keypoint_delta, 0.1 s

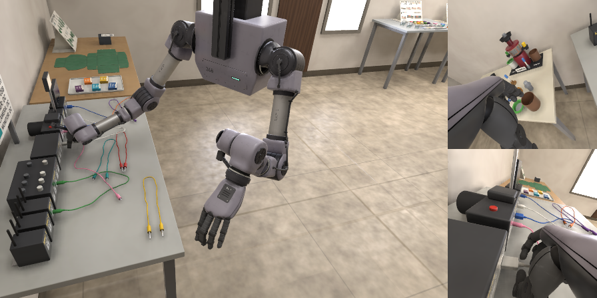R -676 868 1215, -36 93 -5, -10 1 100, 8, tips 15 31 108, 22 63 109, 5 43 74, -11 40 66, -27 37 60. L 18 635 556, 0 100 0, 60 0 80, 96, tips 15 12 123, 26 -106 124, 5 -106 125, -16 -106 122, -40 -102 103. Base. Camera 897, 4 57 82, 100 -6 0

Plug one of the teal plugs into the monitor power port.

R503488501500500506501500497t500502499i500498499m500500499r500500500l500500499 L500500500t500500500i500500500m500500500l500500500 B500500500
